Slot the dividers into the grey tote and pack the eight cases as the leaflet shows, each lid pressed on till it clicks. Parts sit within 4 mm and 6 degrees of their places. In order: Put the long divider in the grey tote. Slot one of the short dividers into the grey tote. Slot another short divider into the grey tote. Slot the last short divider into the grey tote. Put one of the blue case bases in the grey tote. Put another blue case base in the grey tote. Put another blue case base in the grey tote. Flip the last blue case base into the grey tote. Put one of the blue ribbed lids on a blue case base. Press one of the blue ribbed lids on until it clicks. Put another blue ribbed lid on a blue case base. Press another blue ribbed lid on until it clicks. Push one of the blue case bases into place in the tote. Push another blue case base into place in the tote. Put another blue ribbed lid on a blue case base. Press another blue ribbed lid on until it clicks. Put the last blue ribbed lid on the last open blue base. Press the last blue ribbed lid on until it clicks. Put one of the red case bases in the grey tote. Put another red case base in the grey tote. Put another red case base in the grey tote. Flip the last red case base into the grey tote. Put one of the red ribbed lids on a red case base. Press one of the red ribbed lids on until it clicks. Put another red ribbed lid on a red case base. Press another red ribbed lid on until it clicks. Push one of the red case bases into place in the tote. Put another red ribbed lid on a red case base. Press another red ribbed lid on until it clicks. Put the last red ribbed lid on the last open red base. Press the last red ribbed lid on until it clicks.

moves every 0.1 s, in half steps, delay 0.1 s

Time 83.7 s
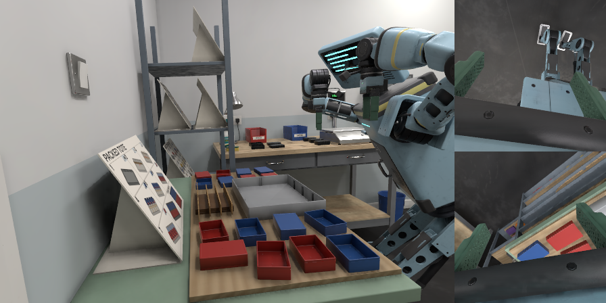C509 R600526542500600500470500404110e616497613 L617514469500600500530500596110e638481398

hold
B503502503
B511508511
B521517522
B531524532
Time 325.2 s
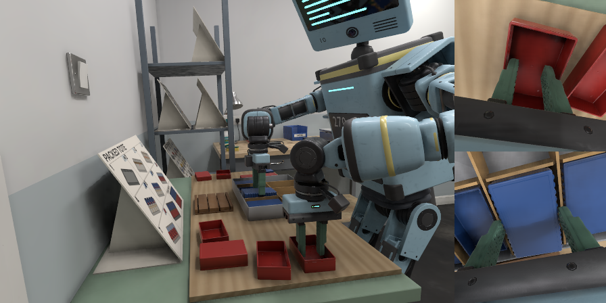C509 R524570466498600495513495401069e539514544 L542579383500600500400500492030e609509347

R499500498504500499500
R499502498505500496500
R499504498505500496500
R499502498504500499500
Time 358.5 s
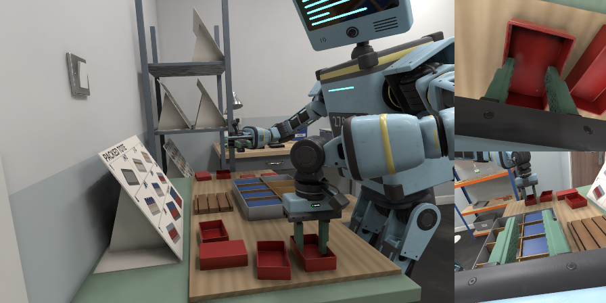C509 R517537515513500401401500487031e576535608 L542578383500600500400500492040e608507347

L500458500
L500452500
L500452503500502500500
L500460520500508500500
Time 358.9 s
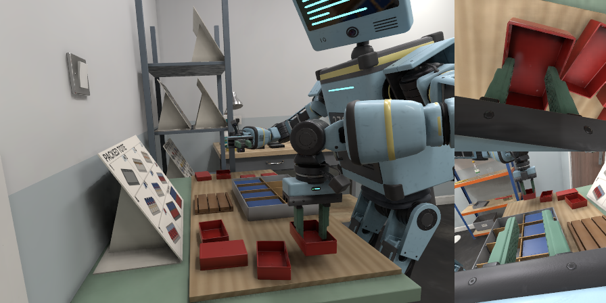C509 R517537515513500401401500487031e576535608 L542569383500600500400500492040e609505346

L502470543500518500500
L503484565500526500500
L505494578500532500500
L504500584500536500500
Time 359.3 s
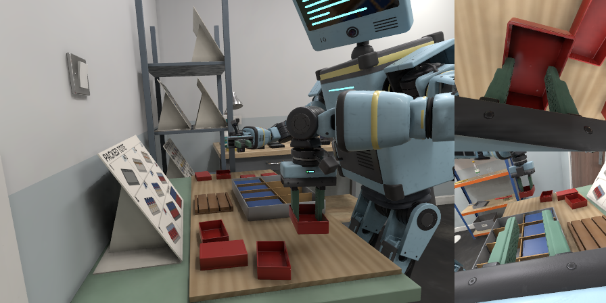C509 R517537515513500401401500487031e576535608 L543563393500600500400500508040e606505347

L504502584500536500500
L505502585499534498500
L506502587500534500500
L506500587500534500500e442514535
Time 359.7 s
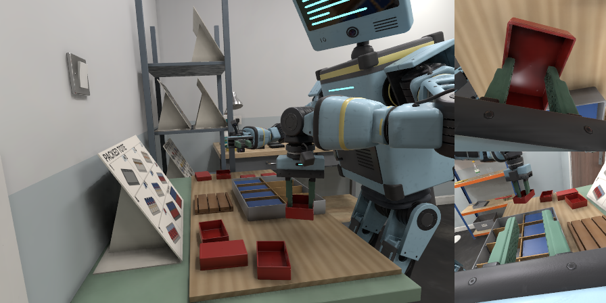C509 R517537515513500401401500487031e576535608 L544564412500600500406500534040e595509352

L505498585500534500500
L504498584500536500500
L506500582502536499500
L508498583502534499500
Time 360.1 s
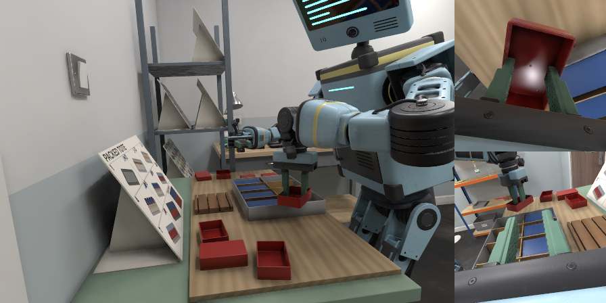C509 R517537515513500401401500487031e576535608 L545564431500600499418500558040e582513361

L511498586500534500500
L508498589500534500500
L504500586500534500500
L504500584500536500500
